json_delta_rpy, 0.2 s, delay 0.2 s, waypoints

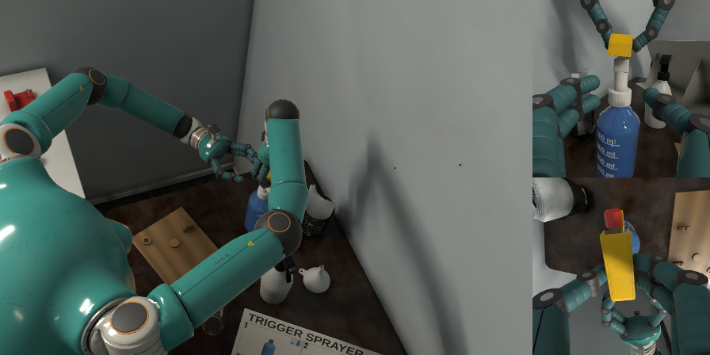R 583 -1 934, 1 0 -100, -100 -2 -1, 21, tips 0 -20 145, 12 17 147, -12 18 146. L 571 72 877, 19 -98 10, -98 -19 0, 44, tips 0 31 145, 12 -30 147, -12 -30 147. Base. Camera -138 -643 2300, 42 39 -82, 78 -62 11

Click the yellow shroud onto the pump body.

{"right": {"position": {"x": 1.1, "y": 0.8, "z": -5.6}, "rotation": {"roll": 0.0, "pitch": 0.0, "yaw": 1.0}, "grip": 0.05, "thumb": {"thumb_x": 0.0, "thumb_y": 16.1, "thumb_z": -6.4}, "index": {"index_x": 0.0, "index_y": -12.5, "index_z": -4.7}, "middle": {"middle_x": 0.0, "middle_y": -10.7, "middle_z": -4.1}}, "left": {"position": {"x": 0.3, "y": -0.6, "z": 0.0}, "rotation": {"roll": 0.0, "pitch": 0.0, "yaw": -0.4}, "thumb": {"thumb_x": 0.0, "thumb_y": -0.6, "thumb_z": 0.0}, "index": {"index_x": 0.0, "index_y": -0.1, "index_z": 0.0}, "middle": {"middle_x": 0.0, "middle_y": 0.4, "middle_z": 0.0}}, "base": {"forward": -0.4, "left": -0.5, "turn_left": 0.0}}
